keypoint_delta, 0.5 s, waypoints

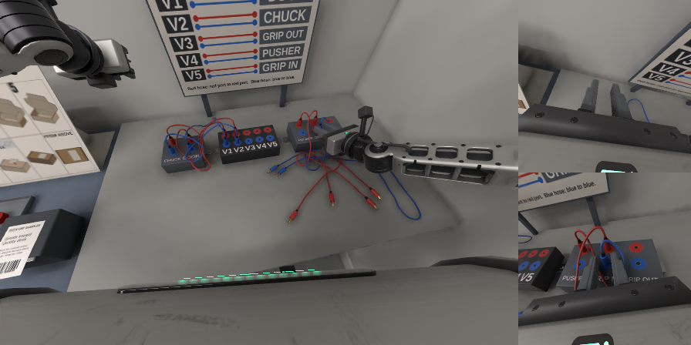R 205 399 428, -37 37 85, 92 0 40, 23. L -330 223 427, -18 64 74, 97 0 23, 23. Base. Head -3 57. Camera 463, 0 84 54, 100 0 0

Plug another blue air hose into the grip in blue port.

R514481468501503498501503498 L500500500 B500500500 E500499
